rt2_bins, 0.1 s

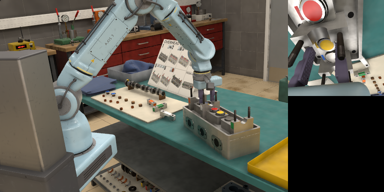R 401 -386 128, 0 0 -100, -68 74 0, 37. Base. Camera -688 -627 535, 87 39 -32, 38 -92 -9

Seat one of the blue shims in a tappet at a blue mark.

0 128 128 133 128 128 128 112 128 128 128
